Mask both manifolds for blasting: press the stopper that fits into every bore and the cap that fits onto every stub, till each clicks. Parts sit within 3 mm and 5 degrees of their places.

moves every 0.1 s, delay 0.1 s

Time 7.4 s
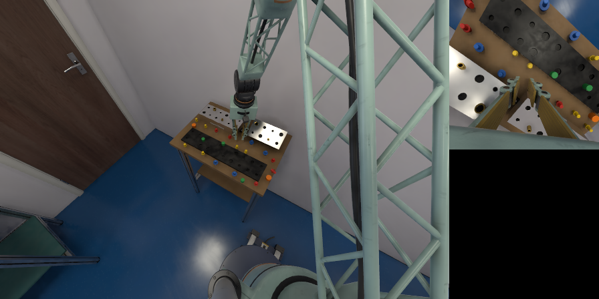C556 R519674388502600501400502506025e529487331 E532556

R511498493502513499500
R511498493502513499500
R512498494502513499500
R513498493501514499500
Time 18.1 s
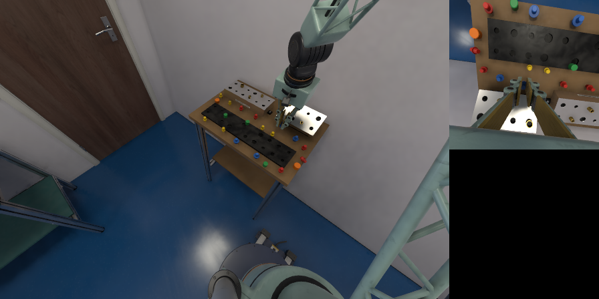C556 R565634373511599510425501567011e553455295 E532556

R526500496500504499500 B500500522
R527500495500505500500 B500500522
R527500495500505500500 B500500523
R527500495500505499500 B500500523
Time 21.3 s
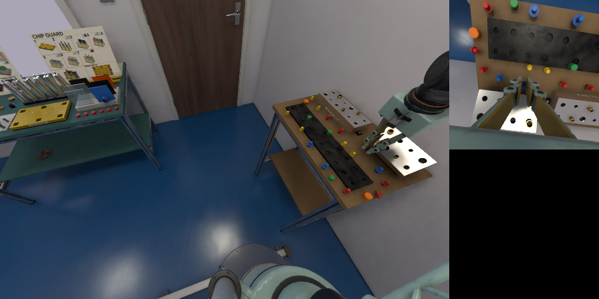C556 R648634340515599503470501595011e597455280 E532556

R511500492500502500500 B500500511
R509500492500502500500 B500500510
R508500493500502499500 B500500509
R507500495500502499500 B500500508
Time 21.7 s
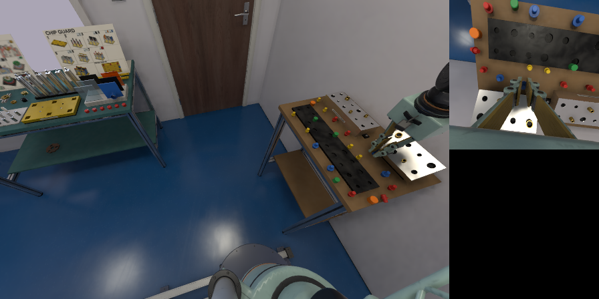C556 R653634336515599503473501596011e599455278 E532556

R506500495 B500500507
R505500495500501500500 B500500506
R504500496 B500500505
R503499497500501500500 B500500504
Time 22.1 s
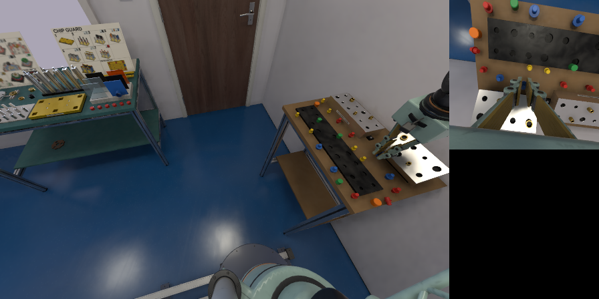C556 R655634334515599503475501597011e600455277 E532556

R502500499
R501500500
R501500500
hold
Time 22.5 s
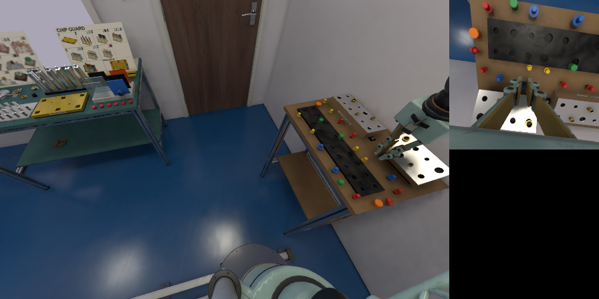C556 R656634334515599502476502597011e601455277 E532556

hold
hold
E489496
E464488
E430477
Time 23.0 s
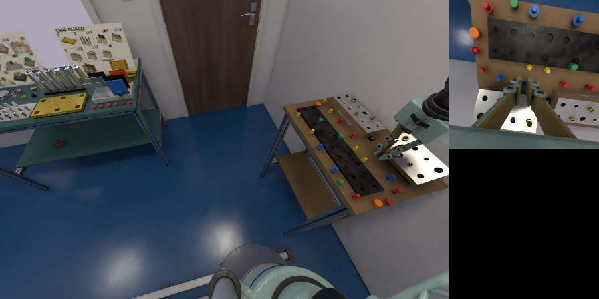C556 R654634337515599503473502596011e599455279 E530556

E398467
E376460
E368457
E376460
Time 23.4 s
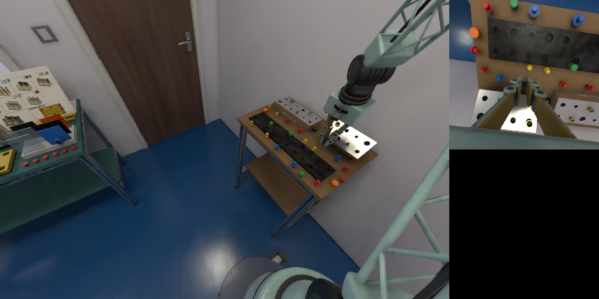C547 R593637391513599509435502576011e568459315 E505547

E398467
E431478
hold
hold
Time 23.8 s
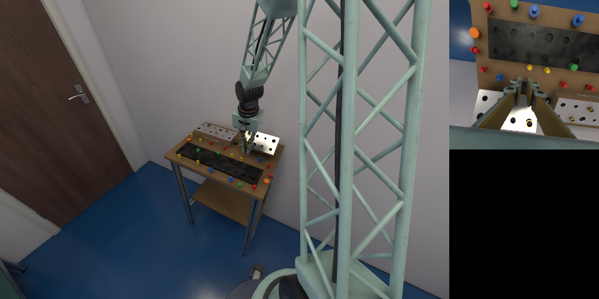C540 R517640413508599513409502542011e526462334 E481540

hold
hold
hold
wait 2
R502498501502500499500
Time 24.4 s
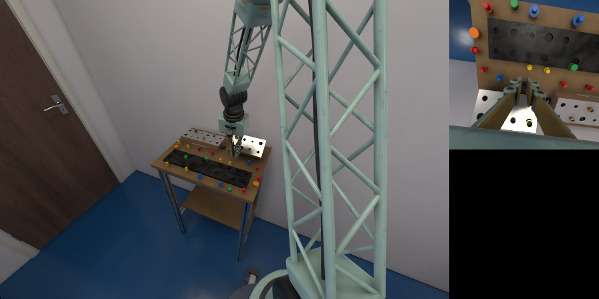C539 R511641414508599514408502540011e522462335 E479539

R503497502505500498500
R504495502507500497500
R505494503509500495500
R506494502509500495500
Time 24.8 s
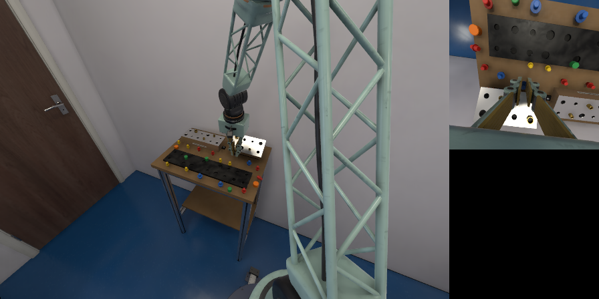C539 R513639414511597521408501540011e522460331 E479539

R505495502508500496500
R504495502508500496500
R503495501507500496500
R504495502508501496500
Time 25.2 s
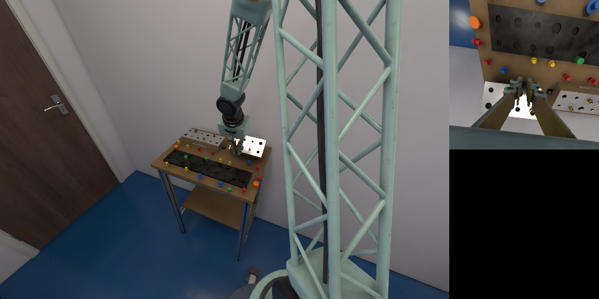C539 R515637415516593533408501540011e520459327 E479539

R505495503508501496500
R504495503508500496500
R505496503508500496500
R505497505509500496500
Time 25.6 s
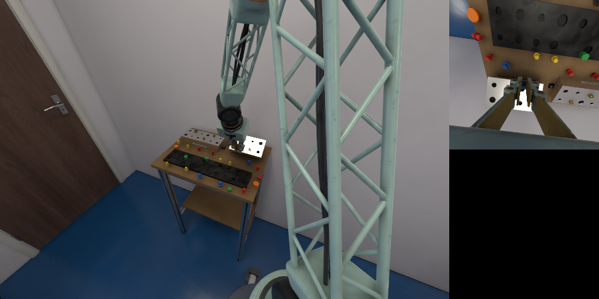C539 R517635416520588543408502540011e518458326 E479539

R504499505509500495500
R503503506509500495500
R502507506508501496500
R502507506507500497500
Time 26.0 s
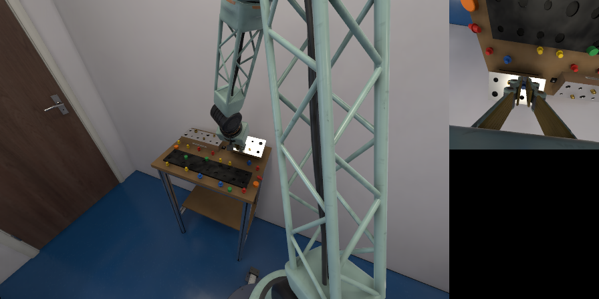C539 R518636419525580554408502540011e514461330 E479539

R501505503505500498500
hold
hold
hold
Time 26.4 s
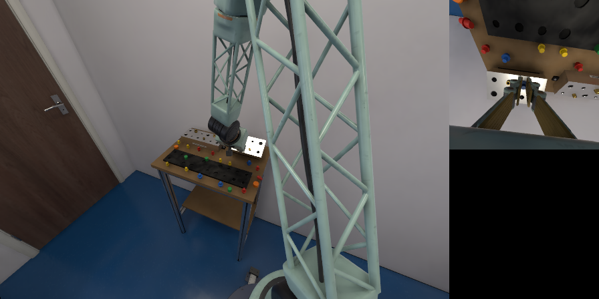C539 R519638420527576559409502541011e512463333 E479539

hold
R500500501
R500501502
R500501503
R500501502
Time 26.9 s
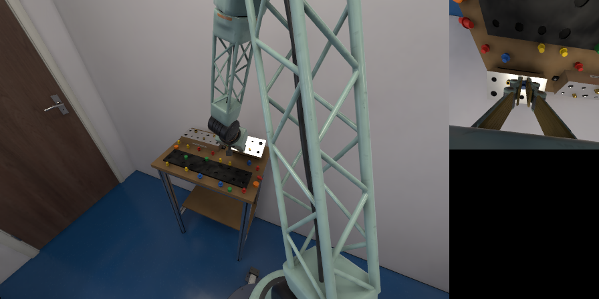C539 R519638420527577558409502541011e512463333 E479539

R501502501
R501502502
R501502502
R501502501
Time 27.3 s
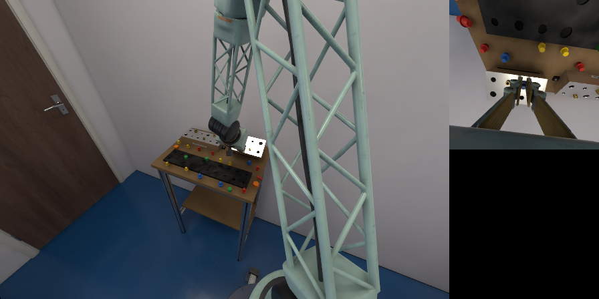C539 R519639421527577558409502541011e512464334 E479539

R500502501
R500502501
R500503502
R500503502
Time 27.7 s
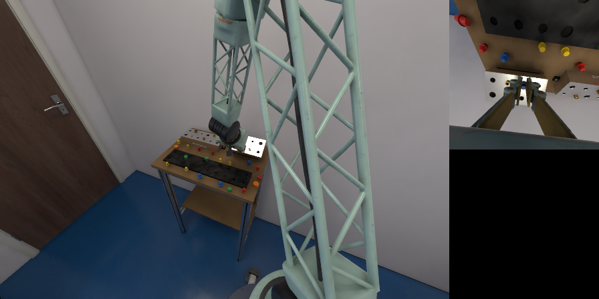C539 R519640422527577558409502541011e511465335 E479539

R501502502
R501502502
R501503502
hold
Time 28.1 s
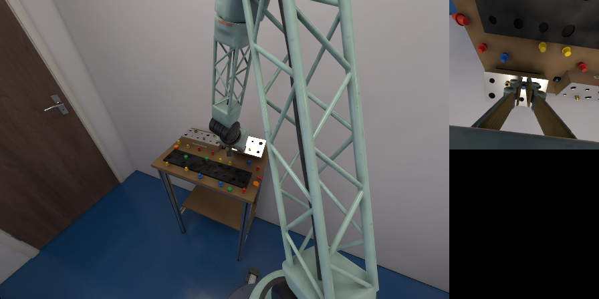C539 R519641422527577558409501541011e511465337 E479539

R500500500
hold
hold
hold
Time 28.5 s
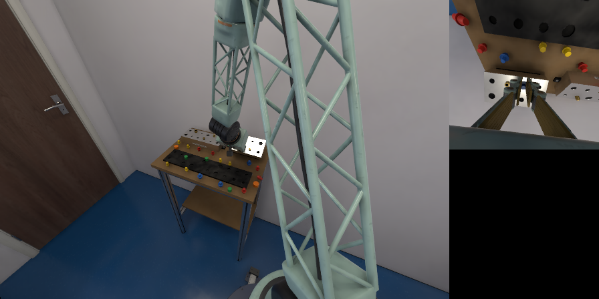C539 R519641422527577558409501541011e511465337 E479539

hold
hold
R500499501
R500499500500500500500
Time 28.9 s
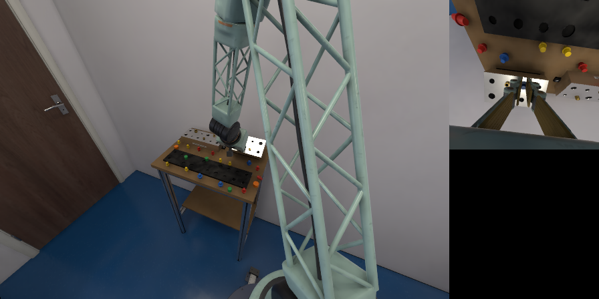C539 R519641422527576559408501540011e511465336 E479539

hold
R499498500
R499498500
hold
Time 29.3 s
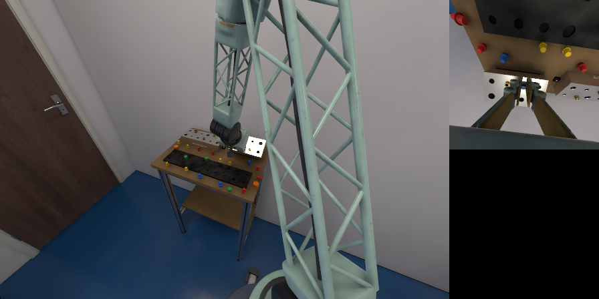C539 R519641422527577558409502541011e511465336 E479539

hold
hold
hold
R500500500
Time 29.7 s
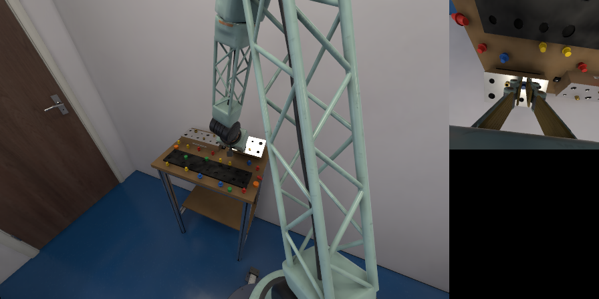C539 R519641422528577557409502541011e511465336 E479539

hold
R500500500500500500500
hold
R500500500501499500515
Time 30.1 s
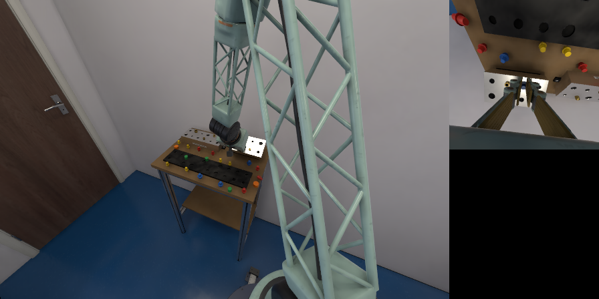C539 R519641422527577558409501541011e511465337 E479539

R500500500500500500510
hold
hold
hold
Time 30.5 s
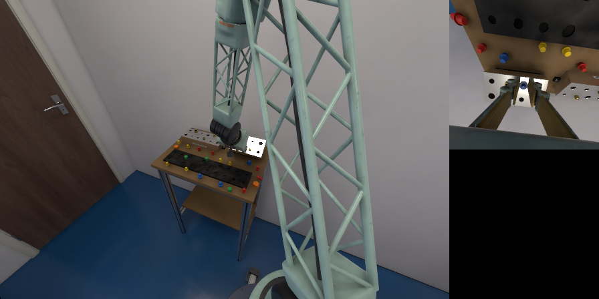C539 R519641422526576559408501540021e511465337 E479539

hold
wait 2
R497493496499500499500
R495486492
R497485489497500501500
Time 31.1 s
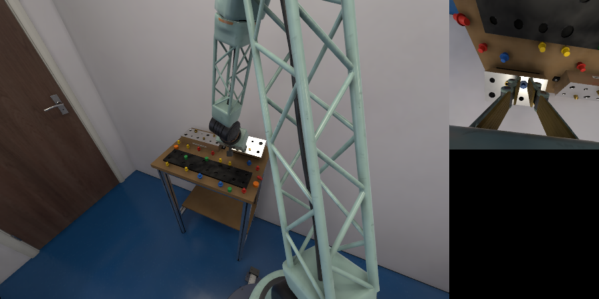C539 R518638421527577558408502540021e512463333 E479539

R501489489494500503500
R506494491491500504500
R508499493489500505500
R509503495488500505504
